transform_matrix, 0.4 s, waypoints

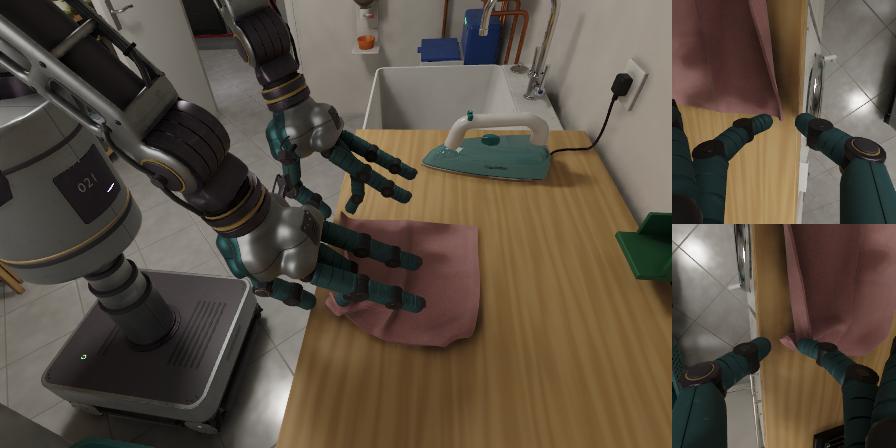R 797 -253 955, 30 14 -94, 95 0 30, 39, tips 0 -34 232, 37 161 210, 0 32 234, -37 165 206. L 781 -16 956, 30 -14 -94, -95 0 -31, 33, tips 0 32 232, 37 -156 214, 0 -30 235, -37 -164 207. Camera 934 -614 1489, -19 70 -69, 98 17 -9
right matrix: -0.044 0.953 0.300 0.797 0.990 0.002 0.140 -0.253 0.133 0.303 -0.944 0.955; gripper: 0.039; thumb: 0.000 -0.034 0.232; index: 0.037 0.161 0.210; middle: 0.000 0.032 0.234; ring: -0.037 0.165 0.206
left matrix: -0.041 -0.952 0.305 0.781 -0.990 -0.003 -0.142 -0.016 0.136 -0.308 -0.942 0.956; gripper: 0.033; thumb: 0.000 0.032 0.232; index: 0.037 -0.156 0.214; middle: 0.000 -0.030 0.235; ring: -0.037 -0.164 0.207

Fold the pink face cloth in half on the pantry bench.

right matrix: -0.061 0.954 0.294 0.789 0.990 0.020 0.139 -0.252 0.127 0.299 -0.946 0.960; gripper: 0.048; thumb: 0.000 -0.039 0.232; index: 0.037 0.165 0.206; middle: 0.000 0.037 0.234; ring: -0.037 0.164 0.207
left matrix: -0.043 -0.951 0.306 0.772 -0.990 0.000 -0.140 -0.017 0.133 -0.309 -0.942 0.962; gripper: 0.048; thumb: 0.000 0.039 0.232; index: 0.037 -0.164 0.207; middle: 0.000 -0.036 0.235
